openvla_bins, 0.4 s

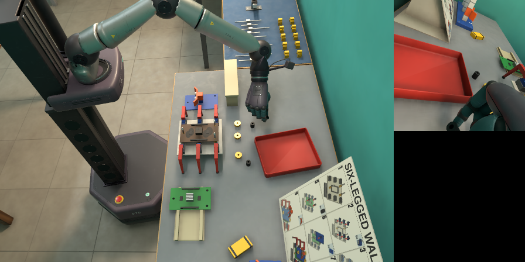R 250 -52 1141, 27 65 71, -32 76 -57, 4, tips 15 33 124, 16 59 126, 7 44 67, -10 42 59, -21 40 54. Base. Camera 972, -12 -57 -81

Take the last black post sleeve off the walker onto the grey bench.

148 125 132 112 180 106 0 128 128 128 128 128 128 128 128 128 128 128 128 128 128 128 128 128 128
